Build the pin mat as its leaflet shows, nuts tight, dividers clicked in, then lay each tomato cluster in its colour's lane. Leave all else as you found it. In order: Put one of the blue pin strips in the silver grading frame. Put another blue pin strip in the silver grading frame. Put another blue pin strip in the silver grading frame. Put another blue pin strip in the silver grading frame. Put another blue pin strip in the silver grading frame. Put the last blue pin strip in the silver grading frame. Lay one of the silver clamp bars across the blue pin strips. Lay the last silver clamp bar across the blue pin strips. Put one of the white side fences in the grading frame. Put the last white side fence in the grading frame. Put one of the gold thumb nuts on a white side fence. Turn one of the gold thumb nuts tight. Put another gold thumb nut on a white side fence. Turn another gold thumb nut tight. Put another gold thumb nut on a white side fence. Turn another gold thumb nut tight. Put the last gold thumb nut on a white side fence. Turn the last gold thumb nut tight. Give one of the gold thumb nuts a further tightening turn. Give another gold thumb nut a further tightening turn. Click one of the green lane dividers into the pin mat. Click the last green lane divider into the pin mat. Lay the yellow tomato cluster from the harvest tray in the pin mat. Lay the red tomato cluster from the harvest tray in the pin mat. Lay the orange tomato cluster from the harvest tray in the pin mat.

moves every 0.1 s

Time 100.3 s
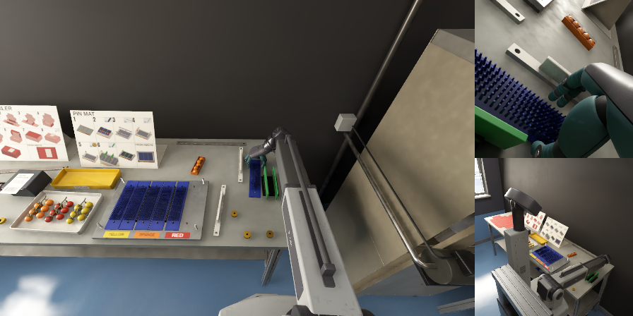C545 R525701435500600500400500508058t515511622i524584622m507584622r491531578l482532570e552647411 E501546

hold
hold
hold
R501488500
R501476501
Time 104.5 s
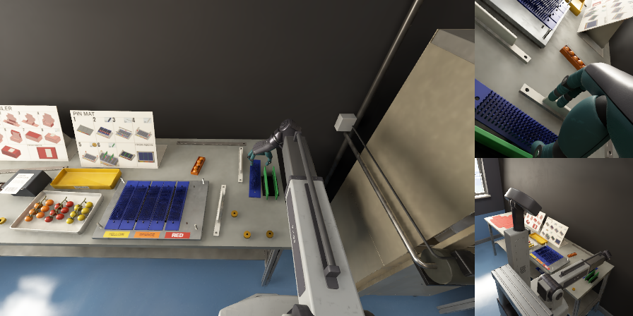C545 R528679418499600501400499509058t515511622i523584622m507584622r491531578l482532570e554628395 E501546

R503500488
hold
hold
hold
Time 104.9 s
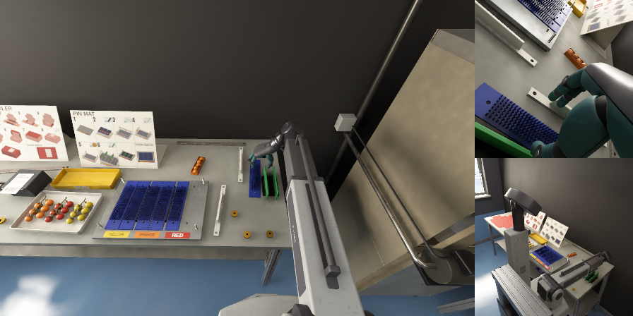C545 R529679415499600500400499508058t515511622i523584622m507584622r491531578l482532570e555628392 E501546

hold
R499507511
R497514522
R495518530
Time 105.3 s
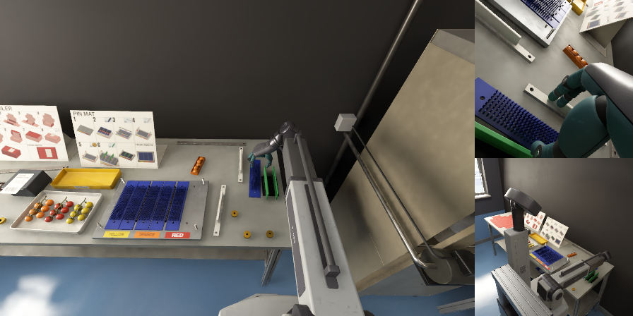C545 R528681418499600500400499508058t515511622i523584622m507584622r491531578l482532570e554631397 E501546

R494520534500500499500
R495522531
R496523525
R498522516
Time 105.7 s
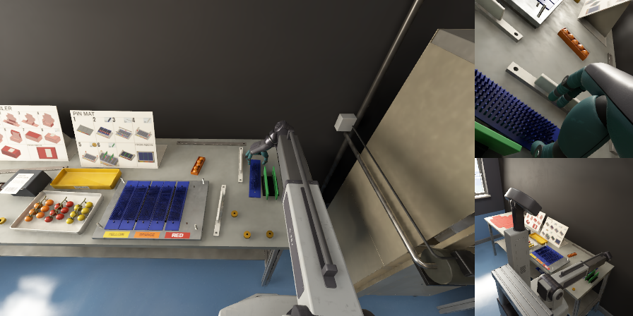C545 R526692433500600499400500508058t515511622i523584622m507584622r491531578l482532570e552639410 E501546

R500522507
R500520502
R501517501
R501511500
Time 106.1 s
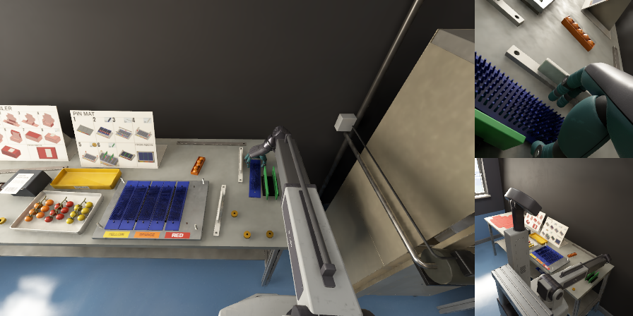C545 R525701435500600500400500508058t515511622i523584622m507584622r491531578l482532570e552647412 E501546

hold
hold
hold
Rt500503500i500493500m500497500
Rt500507500i500490500m500493500
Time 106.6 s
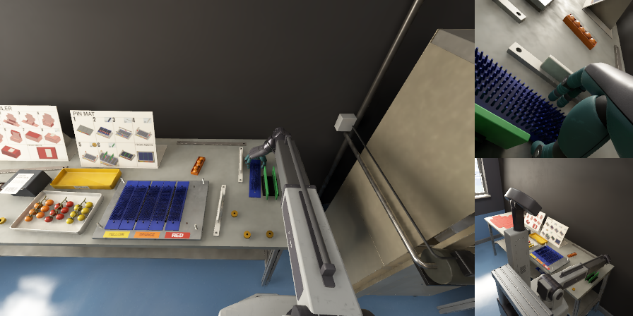C545 R525702435500600500400500508057t515512622i523583623m507584622r491531578l482532570e552648412 E501546

Rt500510500i500487500m500490500
Rt500509500i500495500m500489500
Rt500506500i500501500m500496500
Rt500495499i500501500m500501500
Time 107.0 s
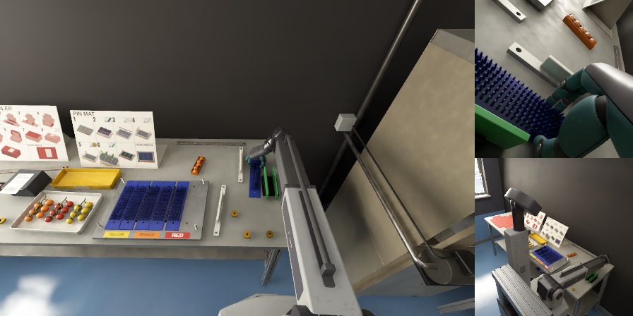C545 R525702435500600500400500508041t515519623i524575623m507575623r491531578l482532570e552648412 E501546

Rt500501499i500496500m499498499r500500499l501500500
Rt500509497i499492499m499493498r500499496l501499497
Rt501515497i499490499m499491498l502499496
Ri499492499r500499496
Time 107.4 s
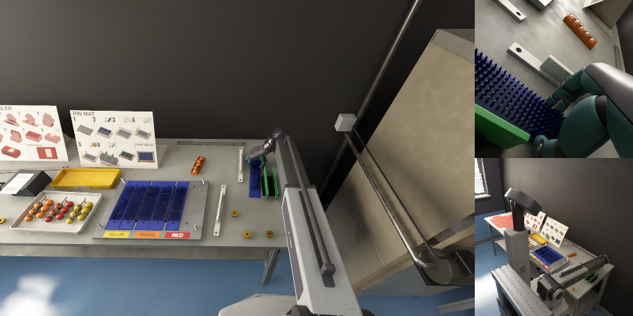C545 R525702435500600500400500508040t515518621i523573623m506573622r491531576l482531568e552648412 E501546

Rt501516497i499490499m500491498r500499496l502500496
Rt501517496i499490499m500490498r500499496l501500496
Ri499489499r500499496
Rr500499496l501499496
Rr500499496l501500496
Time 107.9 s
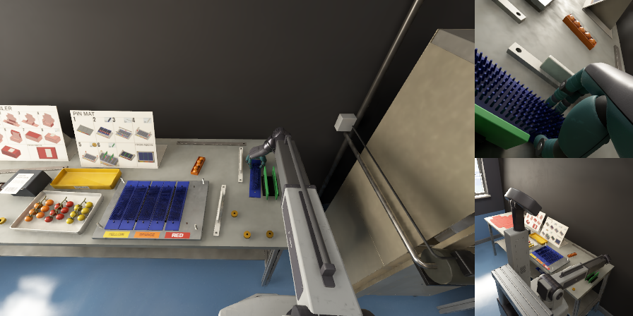C545 R525702435500600500400500508038t515519622i523572623m506572623r492529571l483531562e552648412 E501546

R501500504
R502500511r500499496l500500498
R502499517
R502499519t501518496i499491498r500500496l500500499
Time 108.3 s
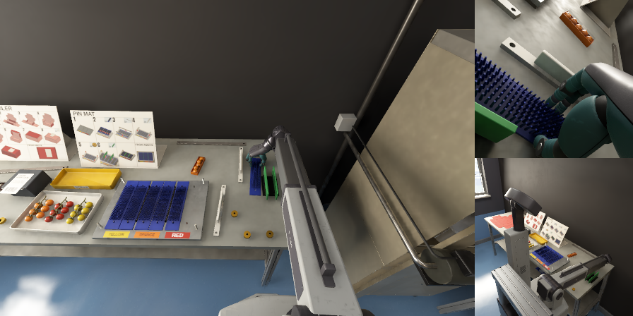C545 R526701438500600500400500508038t515518622i523572623m506572623r492528568l484531558e552648416 E501546

R502499518
R502499518
R502499518
R502499517
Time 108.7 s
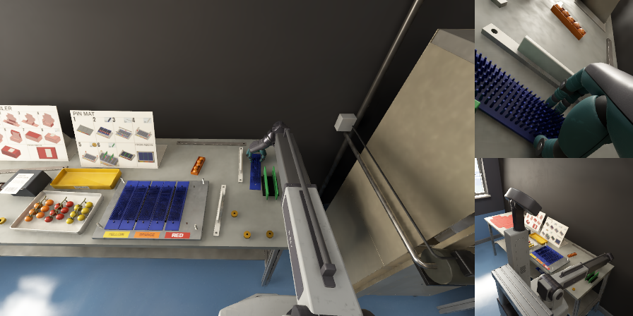C545 R526701447500600500400500508038t515518622i523572623m506572623r492528566l483531557e553647424 E501546

R501499512r500501497
hold
hold
R501500500
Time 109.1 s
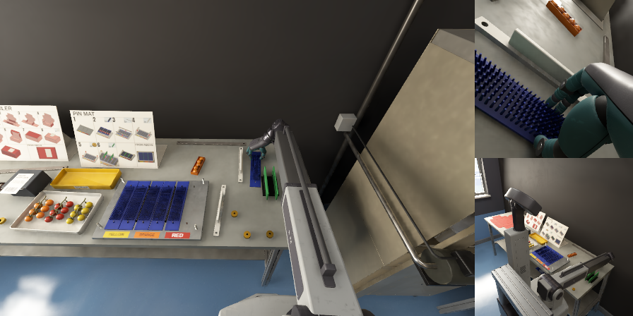C545 R527701450500600500400500508038t515518622i523572623m506572623r492529564l483531556e553647427 E501546

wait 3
Rt500509498i500495499m500496499r500500499
R500499500500501500500t501500500i501500500m501500500r500500501l501500500
Rt500499500i500501500m500501500r499500500l500500499
Rr500500499l499500500
